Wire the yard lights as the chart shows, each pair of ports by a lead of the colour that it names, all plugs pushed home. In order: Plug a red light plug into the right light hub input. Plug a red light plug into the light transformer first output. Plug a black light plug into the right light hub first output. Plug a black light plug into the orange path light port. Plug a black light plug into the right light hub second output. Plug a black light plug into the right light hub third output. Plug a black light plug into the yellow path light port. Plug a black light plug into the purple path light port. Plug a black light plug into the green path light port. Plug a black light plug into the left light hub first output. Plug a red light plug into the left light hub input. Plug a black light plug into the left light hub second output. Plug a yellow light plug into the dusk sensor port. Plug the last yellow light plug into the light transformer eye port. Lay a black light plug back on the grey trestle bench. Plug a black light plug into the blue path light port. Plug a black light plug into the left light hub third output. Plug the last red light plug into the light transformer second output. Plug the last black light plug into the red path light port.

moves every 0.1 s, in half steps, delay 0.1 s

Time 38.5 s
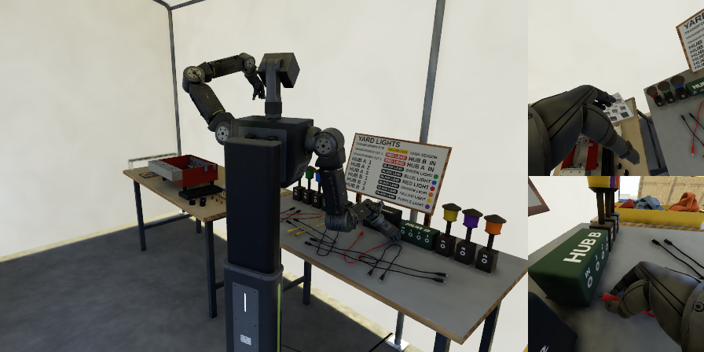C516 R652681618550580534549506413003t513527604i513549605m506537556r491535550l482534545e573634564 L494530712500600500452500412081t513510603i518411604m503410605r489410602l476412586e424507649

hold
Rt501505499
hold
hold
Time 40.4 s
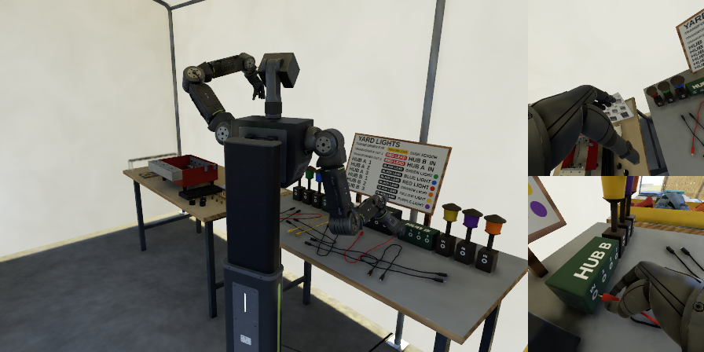C516 R655673617540579547564513424003t513527604i514548606m506537557r492535551l482534546e575634555 L494530712500600500452500412081t513510603i518411604m503410605r489410602l476412586e424507649

R499498498
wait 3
R500500500
R503500501499500503500
R503500503497500503500
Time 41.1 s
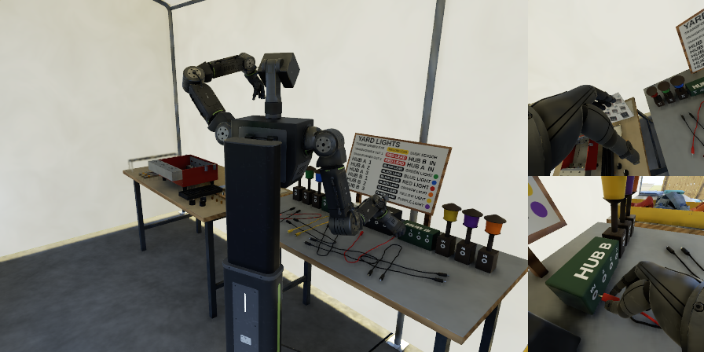C516 R655673617539579547564513424003t513527604i514548606m506537557r492535551l482534546e576634555 L494530712500600500452500412081t513510603i518411604m503410605r489410602l476412586e424507649

R504500505495500506500
R503500503
R505500503
R504498501
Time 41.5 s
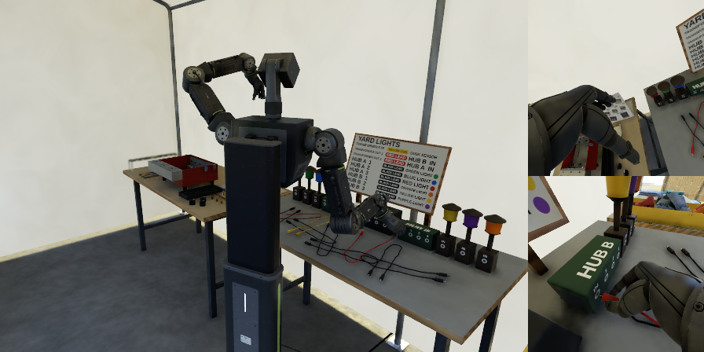C516 R655673618538581545563513424003t513527604i514548606m506537557r492535551l482534546e577634556 L494530712500600500452500412081t513510603i518411604m503410605r489410602l476412586e424507649

R503498501
R503498501
hold
R503498501
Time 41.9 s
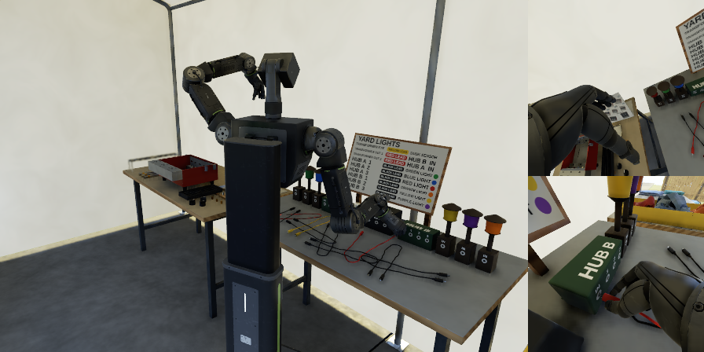C516 R656673619538581545563513424003t513527604i514548606m506537557r492535551l482534546e577634557 L494530712500600500452500412081t513510603i518411604m503410605r489410602l476412586e424507649

R504498501
R505498503
R505498503
R504498501t500504499i500495499r500500499
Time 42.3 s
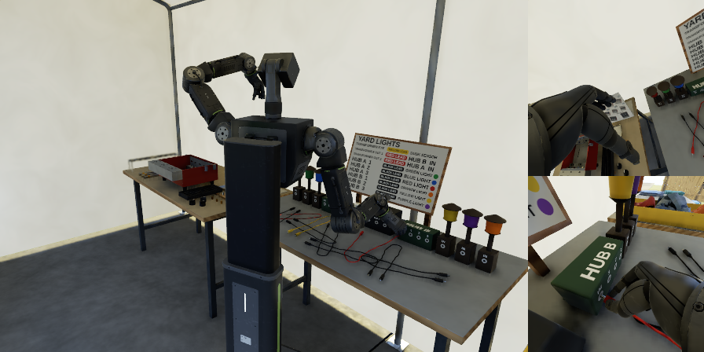C516 R656673619538581545563513424000t513530604i514545605m506537557r492535551l482534546e578633558 L494530712500600500452500412081t513510603i518411604m503410605r489410602l476412586e424507649

R504498501t500503499i500496499m500500499l500500499
R499498498t499498501i499502501m500500506r500499505l500499504
Rt499501501i500499501
Rl500499504
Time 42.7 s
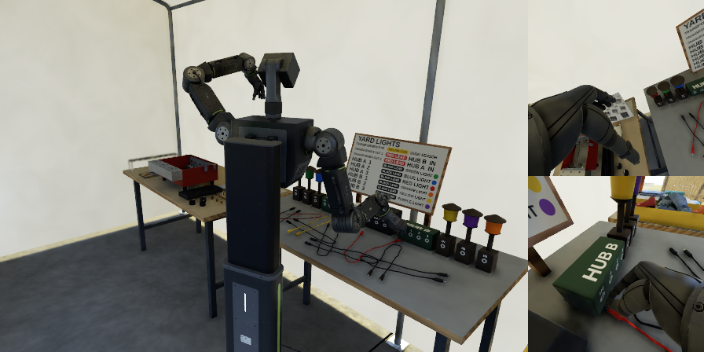C516 R657673619538581545563513424000t513531604i514544605m506537561r492534554l482533548e578633558 L494530712500600500452500412081t513510603i518411604m503410605r489410602l476412586e424507649

Rt500504501
R499500498t500504500
Ri500498500
Rt501505498i501494498m500500499
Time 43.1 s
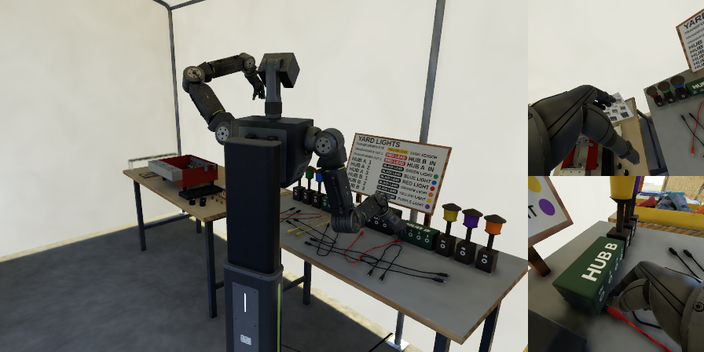C516 R657673619538581545563513424000t512533605i514543606m506537563r492534555l482533550e578633558 L494530712500600500452500412081t513510603i518411604m503410605r489410602l476412586e424507649

Rt501502499i501498500
Rt500490502i499513503
Rt500475502i498528502
Rt500467501i498539500m500500501
Rt501468497i500535496
Rt500477496
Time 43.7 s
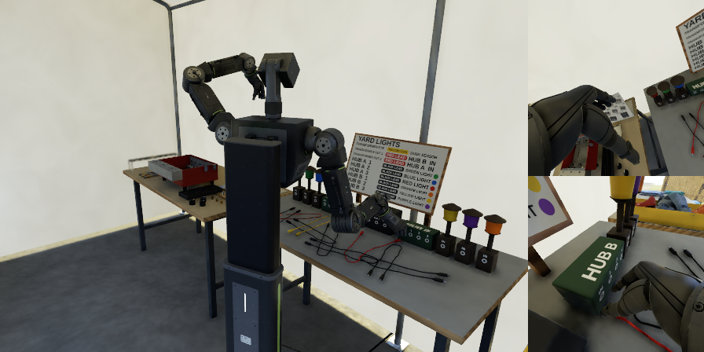C516 R657673619538581545563513424026t512512607i512566608m506537562r492534555l482533550e578633558 L494530712500600500452500412081t513510603i518411604m503410605r489410602l476412586e424507649

Rt500487497i500511497
hold
hold
hold
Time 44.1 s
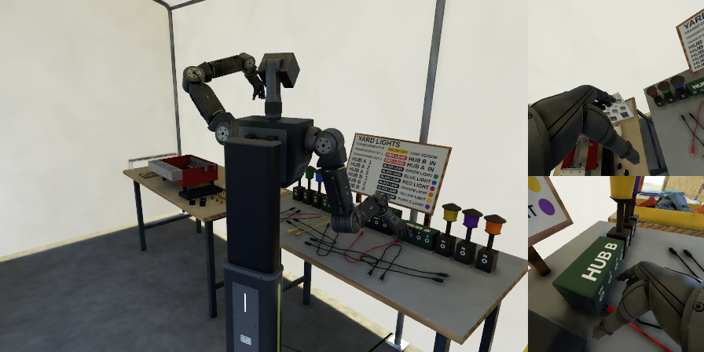C516 R657673619538581545563513424060t513490603i513587604m506537563r492534555l482533550e578633558 L494530712500600500452500412081t513510603i518411604m503410605r489410602l476412586e424507649

R497504499499502498500t500501500i500499500
R494508500499506496500t500506501i500493501
R492516501496512495500t500509499i500489496
R490520501496516493500t500512495i500486489
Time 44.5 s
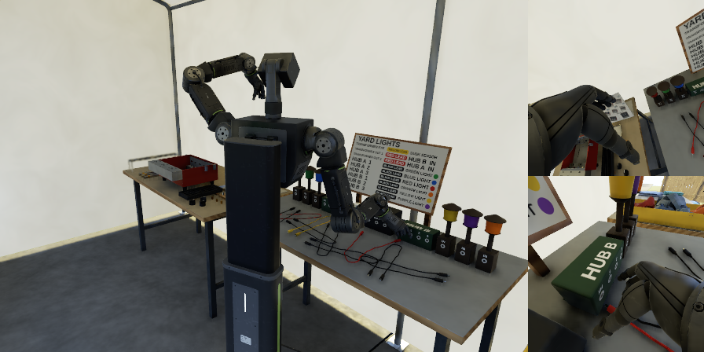C516 R656674619539581544563512423057t513492604i513586605m506537563r492534555l482533550e578634559 L494530712500600500452500412081t513510603i518411604m503410605r489410602l476412586e424507649

R488524502493518492500t500513488i500488487
R485524500493518490500t500511488i501490491
R488518502493514492500t500511492i501490497
R492512501496512493500t501510496i501491499
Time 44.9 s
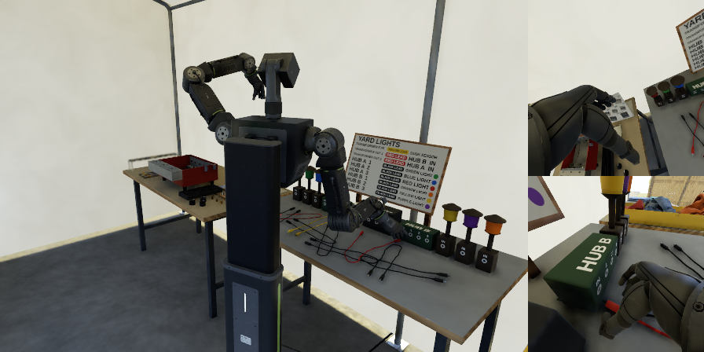C516 R655678620547580537555506417032t513508594i513568592m506537563r492534555l482533550e575634563 L494530712500600500452500412081t513510603i518411604m503410605r489410602l476412586e424507649

Rt501510499i500495500
Rt500503500i500497500
R500500500
Rt500499500
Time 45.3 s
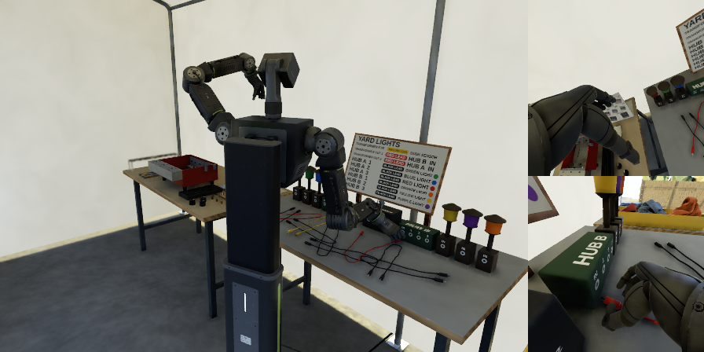C516 R654679620551579533551503414017t514518591i514560592m506537563r492534555l482533550e574634566 L494530712500600500452500412081t513510603i518411604m503410605r489410602l476412586e424507649

Rt500502500
Rt500500499i500498499
Rt501503499i501496499m500500498r500500499l500500499
Rt501501500i500501500m499500500r501500500l500500501
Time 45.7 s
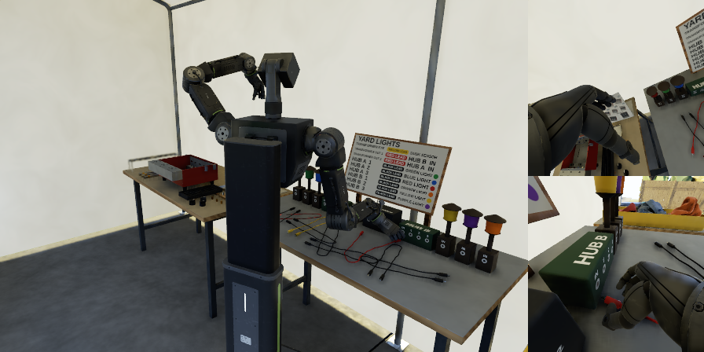C516 R654679620551579533551503414016t513519590i514558591m506537563r492534555l482533550e575634566 L494530712500600500452500412081t513510603i518411604m503410605r489410602l476412586e424507649

Ri500502500r500500501l500500501
Rm500500501r500500501
hold
Rl500500499
R501502497499500503500
R501504497495502506500
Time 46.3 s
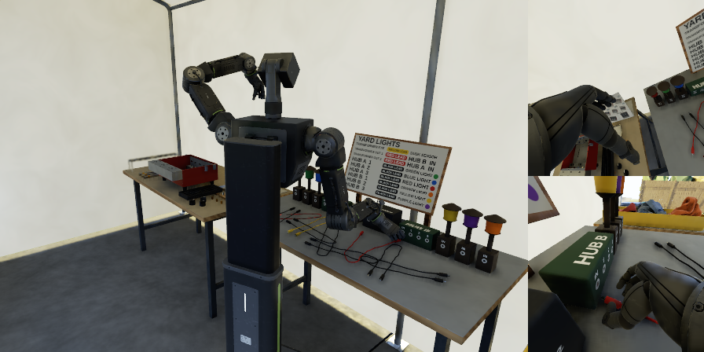C516 R654679620551579533551503414016t514520591i514559591m505537563r492534556l482533551e575634566 L494530712500600500452500412081t513510603i518411604m503410605r489410602l476412586e424507649

R503508497494504506500
R503510497492504509500
R504514499490506509500
R504514499491506511500
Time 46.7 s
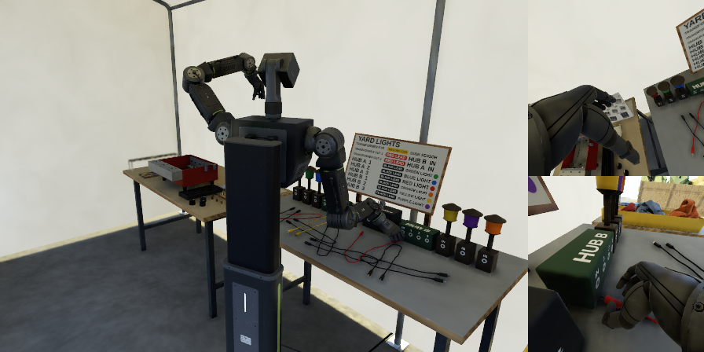C516 R654681620549582529549502413016t514520591i514559591m505537563r492534556l482533550e576634568 L494530712500600500452500412081t513510603i518411604m503410605r489410602l476412586e424507649

R501514497490504509500
R501510497494504506500
R499506496
R499502498499502503500
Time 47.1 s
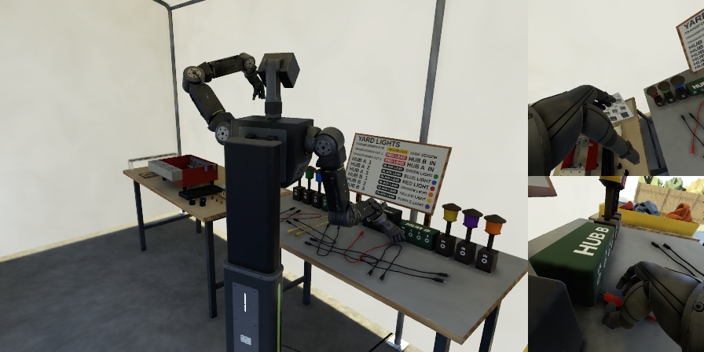C516 R655684620545586523546500411016t514520591i514559591m505537563r492534556l482533550e578632572 L494530712500600500452500412081t513510603i518411604m503410605r489410602l476412586e424507649

hold
hold
hold
R499500498
R501502497
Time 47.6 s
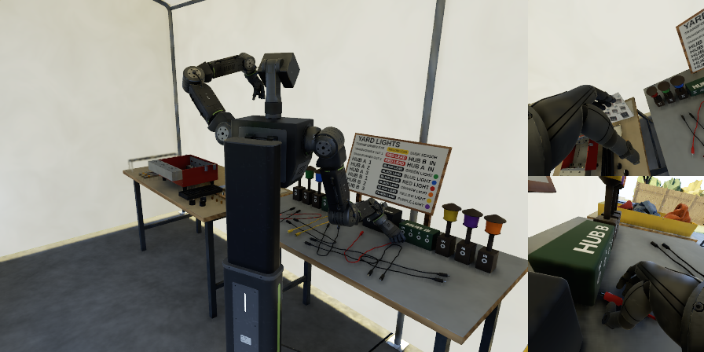C516 R655684620544587522546500411016t514520591i514559591m505537563r492534556l482533550e578632573 L494530712500600500452500412081t513510603i518411604m503410605r489410602l476412586e424507649

R499506498
R499506498
R500506500500498500500
R500506500
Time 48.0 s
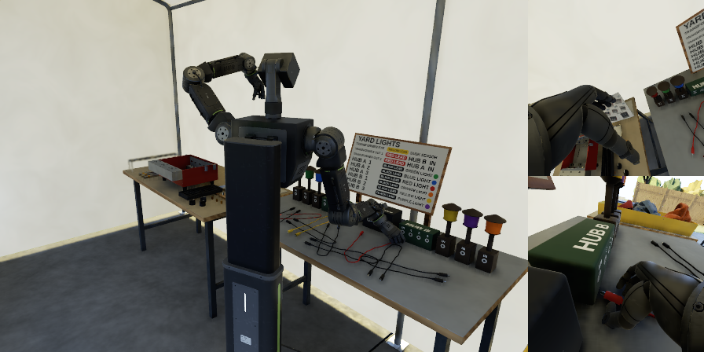C516 R655685620544587522546500411016t514520591i514559591m505537563r492534556l482533550e578632573 L494530712500600500452500412081t513510603i518411604m503410605r489410602l476412586e424507649

R502506499
R501506497
R501506497
R499506498
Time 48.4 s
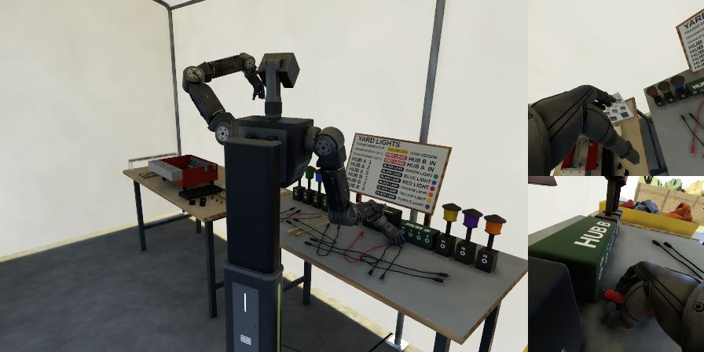C516 R655686620544587523547499412016t514520591i514559591m505537563r492534556l482533550e578632573 L494530712500600500452500412081t513510603i518411604m503410605r489410602l476412586e424507649

R500506500
R500508500
R499500498
R499498498t499500500r500500499
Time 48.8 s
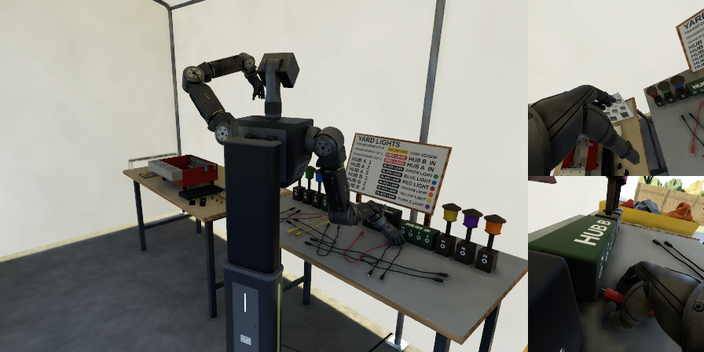C516 R655687620544587523547499412015t515520590i514559591m505537562r492534556l482533550e578632574 L494530712500600500452500412081t513510603i518411604m503410605r489410602l476412586e424507649

hold
hold
hold
hold
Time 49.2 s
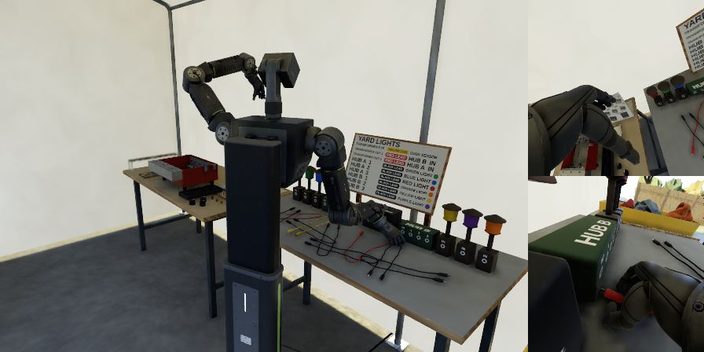C516 R655687620544587523547499412015t514520590i514559591m505537563r492534555l482533550e578632573 L494530712500600500452500412081t513510603i518411604m503410605r489410602l476412586e424507649

hold
hold
hold
hold
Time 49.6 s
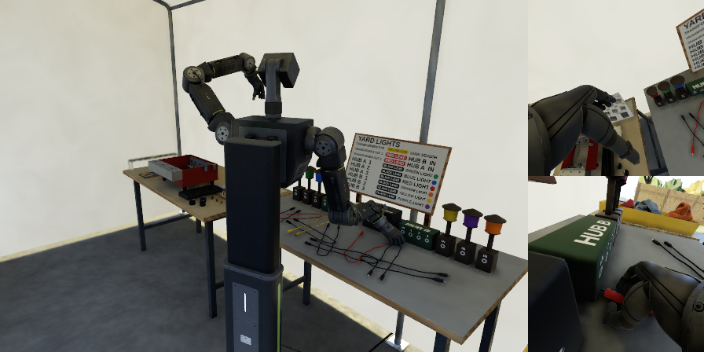C516 R655687620544587523547499412015t514520590i514559591m505537563r492534555l482533550e578632573 L494530712500600500452500412081t513510603i518411604m503410605r489410602l476412586e424507649

hold
R500500500
hold
R500502500
Rt501502500i500498500
Rt501505500i500496500
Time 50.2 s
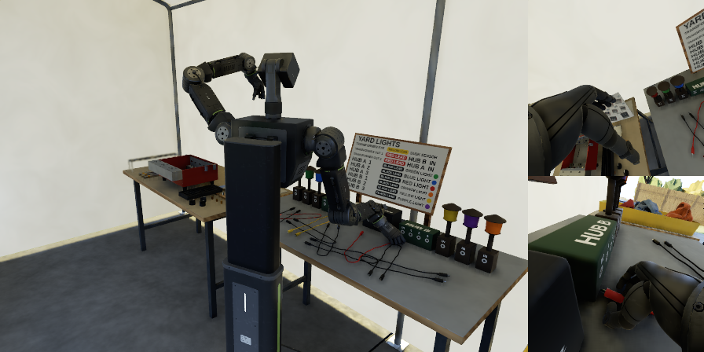C516 R655687620544587523547499412015t514520590i514559591m505537562r492534555l482533550e578632574 L494530712500600500452500412081t513510603i518411604m503410605r489410602l476412586e424507649

R501502497
Ri500496500
Ri501496500
Ri501496500
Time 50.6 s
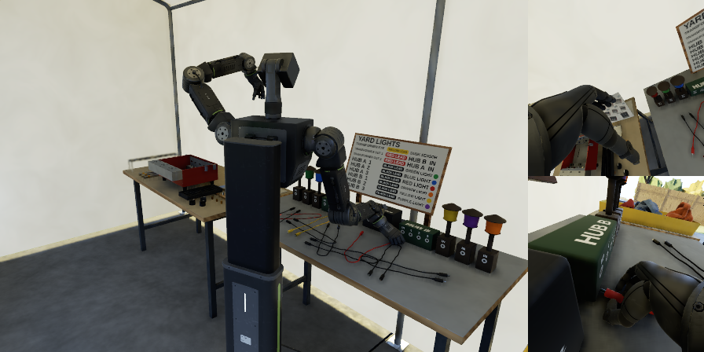C516 R655687620544587523547499412009t515525590i515555591m505537562r492534555l482533550e578632574 L494530712500600500452500412081t513510603i518411604m503410605r489410602l476412586e424507649

Rt499502500i500496500
Rt499497500i500496500
Ri500496500
Ri500496500
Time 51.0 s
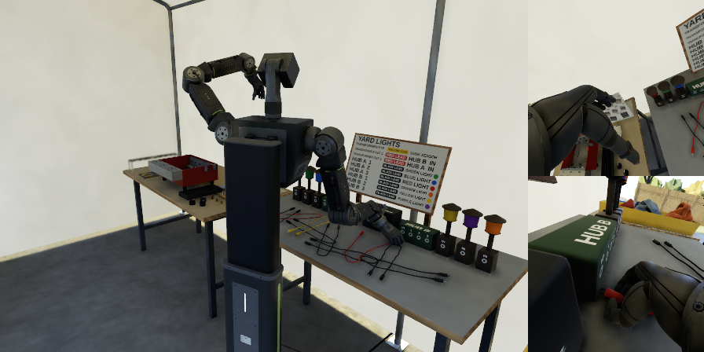C516 R655687620544587522547499412006t515524590i515550591m505537562r492534555l482533550e578632574 L494530712500600500452500412081t513510603i518411604m503410605r489410602l476412586e424507649

R499500498i501496500
R499500498501500497500i501496500
Ri501495500
Rt500502500i500499499
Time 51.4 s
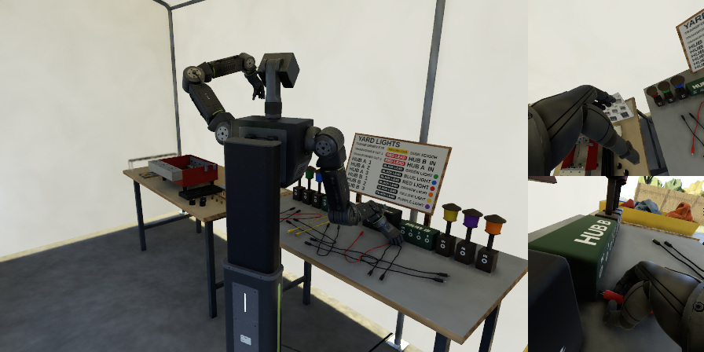C516 R655687620544587523547499412006t514522590i516546592m505537562r492534555l482533550e578632574 L494530712500600500452500412081t513510603i518411604m503410605r489410602l476412586e424507649

Rt500506499i500496498m500500498r500500499l500500499
Rt501509498i501494496m500500497r500500497l501500498
hold
Rt501507497i502492496m500500497l501500498
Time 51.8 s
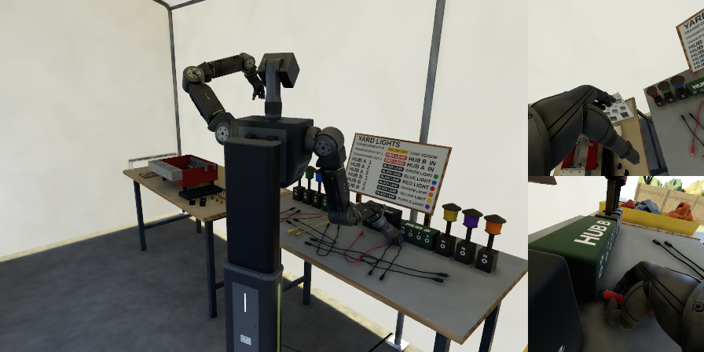C516 R655687620545587523547499412004t515525590i516545592m505537561r492534554l482533549e578632573 L494530712500600500452500412081t513510603i518411604m503410605r489410602l476412586e424507649

Ri501492496r500500498l500500498
Ri500493496m500500497r500500498l500500498
Rt500505498r500500498l500500498
Rt500503499i500495498m500500497r500500498
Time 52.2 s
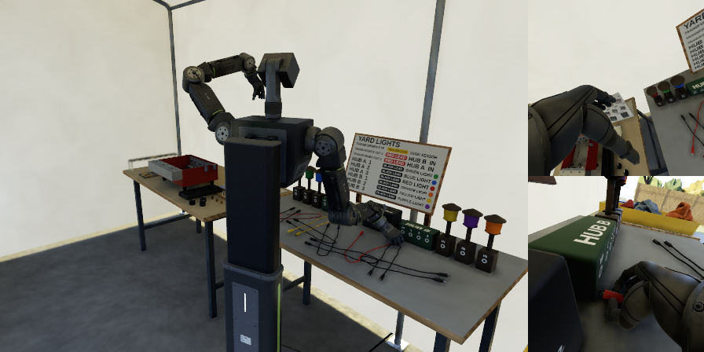C516 R655687620545586523547499412003t515526590i517546592m505537558r492534551l482533546e578632573 L494530712500600500452500412081t513510603i518411604m503410605r489410602l476412586e424507649

Rr500501498l500501499
Rt500504499i500493497
Rt500505498i501492496
Rt500506498m500501499r500501499l500501499
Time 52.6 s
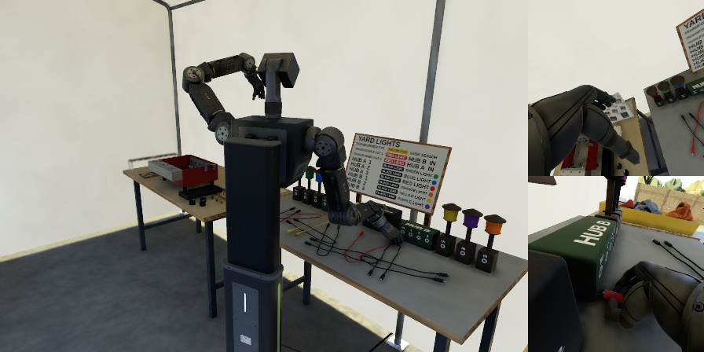C516 R655687620545586523547499412003t515526591i516546593m505537555r492534549l482534545e578632573 L494530712500600500452500412081t513510603i518411604m503410605r489410602l476412586e424507649

R499500498t501507497i502491495
R499494498t501508497m500501498r500501499l500501499
R497486497t501507497r499501499l500501499
R496482495t501506497i496494496
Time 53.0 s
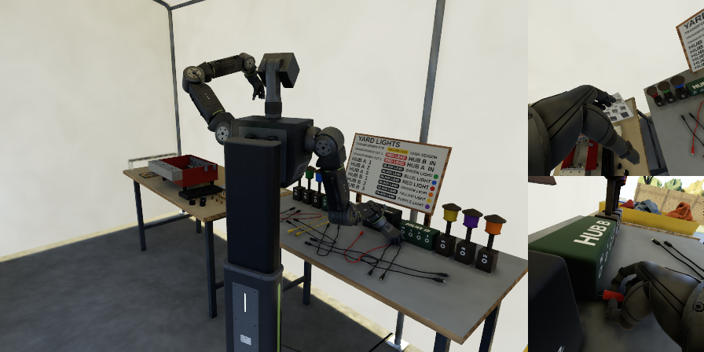C516 R655687620545587523547499412003t514525591i522545593m505538554r492535548l482535544e578632573 L494530712500600500452500412081t513510603i518411604m503410605r489410602l476412586e424507649

R496482493t501504498i494496498
Rm500499502r500500501l500499501
Ri498494497
Rm500499503l501499502
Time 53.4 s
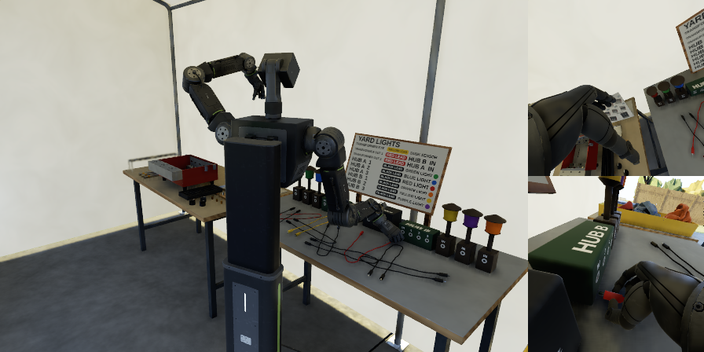C516 R654684619545586523547499412004t514526591i516546593m505538553r491536548l482535543e577633572 L494530712500600500452500412081t513510603i518411604m503410605r489410602l476412586e424507649

hold
hold
Rt501505498i502493496r500499501
Rt501506497i502491494m500500499r500499500l500500499
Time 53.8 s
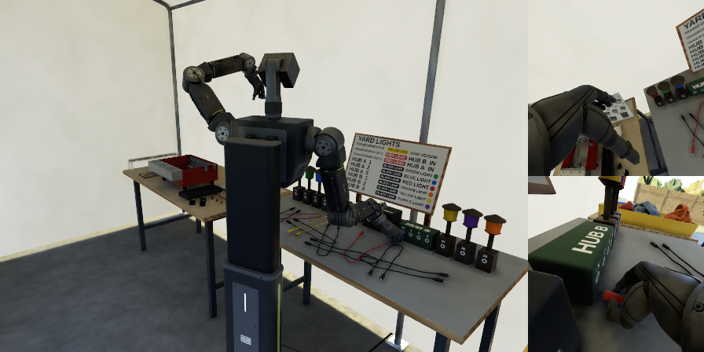C516 R654684619545586523547499412003t514525591i515546593m506537556r491536549l482534545e577633572 L494530712500600500452500412081t513510603i518411604m503410605r489410602l476412586e424507649

Rm500501498r500500499
Rt500507497i500492495r500501498
Rm500501498l500501499
hold
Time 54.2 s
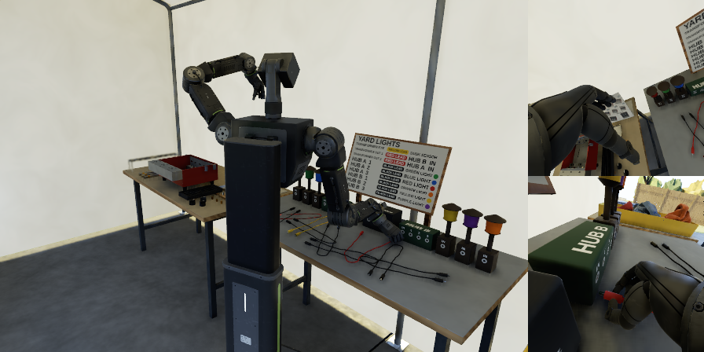C516 R654684619545586523547499412003t513525591i515545592m506538554r491536548l482534544e577633572 L494530712500600500452500412081t513510603i518411604m503410605r489410602l476412586e424507649

hold
Rt501509496i502490494
Rt501510495i502489493r500500499
hold
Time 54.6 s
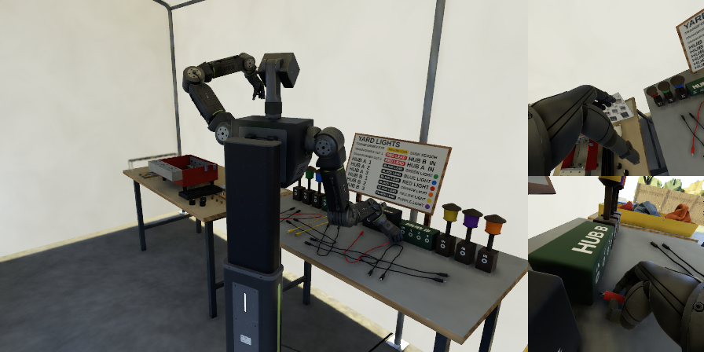C516 R654684619545586523547499412003t513526591i516545592m506538553r491536548l482535543e577633572 L494530712500600500452500412081t513510603i518411604m503410605r489410602l476412586e424507649

hold
hold
hold
hold
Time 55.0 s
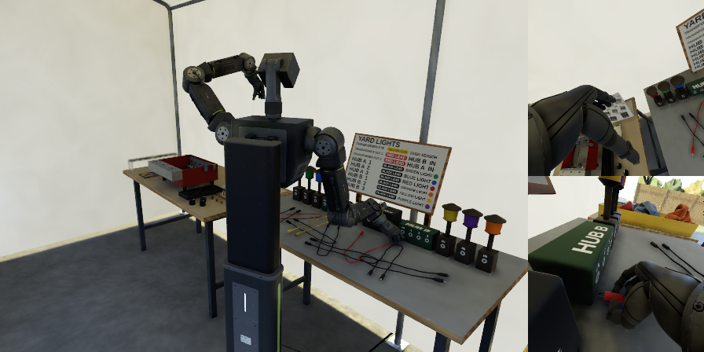C516 R654684619545586523547499412003t512526591i517545592m506538553r492536547l482535543e577633572 L494530712500600500452500412081t513510603i518411604m503410605r489410602l476412586e424507649

hold
hold
R501494497503498503500t502509496i500490495
R501490496506496505500i500491495
R503482491509494510500t502508496i500492495
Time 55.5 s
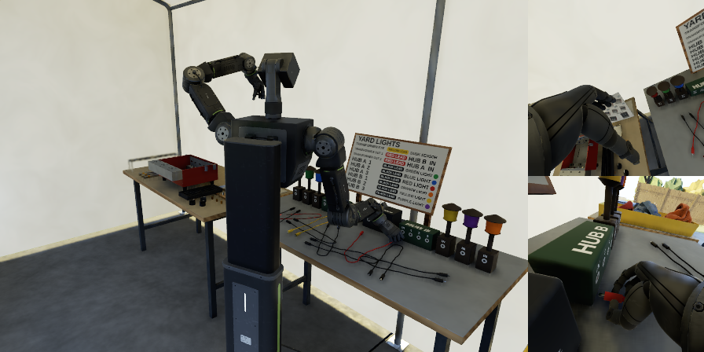C516 R654683619544587524547500412003t512526591i518545593m506538553r492536547l482535543e577633572 L494530712500600500452500412081t513510603i518411604m503410605r489410602l476412586e424507649

R505478488512494511500
R505474488514492512500i498493496
R503476489514492512500
R503480491512492511500t503507496
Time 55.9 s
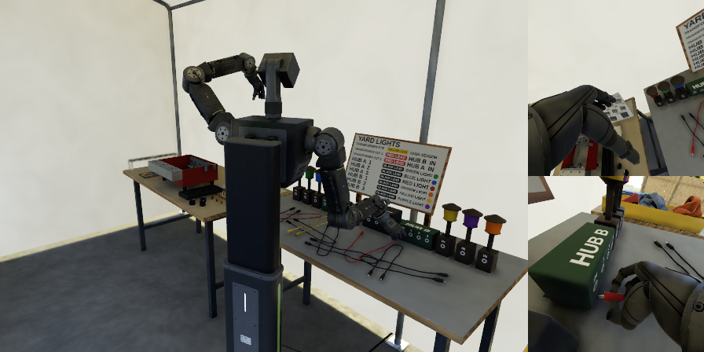C516 R655680618537587532550510414003t512526591i519544592m506538553r492536547l482535543e577633568 L494530712500600500452500412081t513510603i518411604m503410605r489410602l476412586e424507649

R502484493511494507500
R503490495i498493496
hold
hold
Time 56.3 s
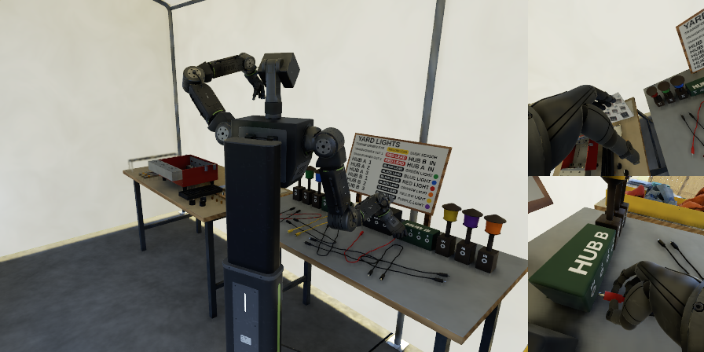C516 R655677617532587538553517417003t513526591i516545593m506538553r492536547l482535543e576634565 L494530712500600500452500412081t513510603i518411604m503410605r489410602l476412586e424507649

R499498498
hold
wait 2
R499500498501500504500
R499498498504498507500
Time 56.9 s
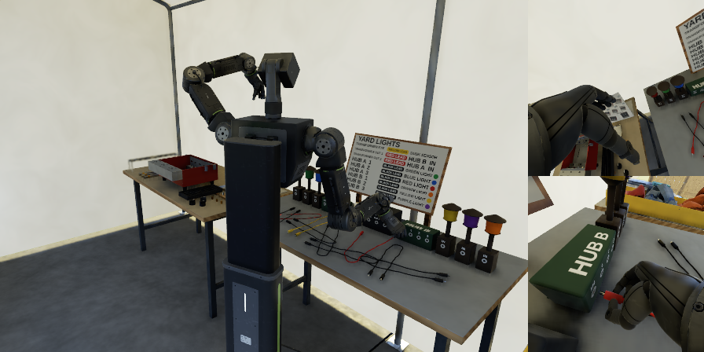C516 R655677617532587538553517417003t513526591i515545593m506538553r492536547l482535543e576634565 L494530712500600500452500412081t513510603i518411604m503410605r489410602l476412586e424507649

R502498499508498512500
R504498499511496513500
R504498499511496515500
R504498499511494515500
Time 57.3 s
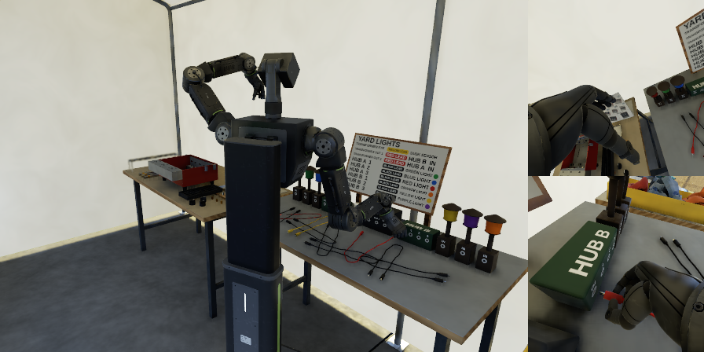C516 R655677618526587542553524418003t514526591i515545593m506538553r492536547l482535543e577633564 L494530712500600500452500412081t513510603i518411604m503410605r489410602l476412586e424507649

R504496499509494514500
R504496499508496512500t500507497i502491495
hold
hold
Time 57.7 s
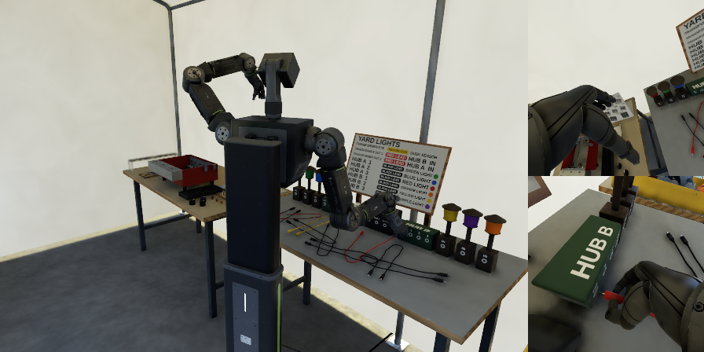C516 R655677618518586547553532421003t513526591i516545593m506538553r492536547l482535543e579633564 L494530712500600500452500412081t513510603i518411604m503410605r489410602l476412586e424507649

hold
hold
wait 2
R501500502
R501500504501500497500
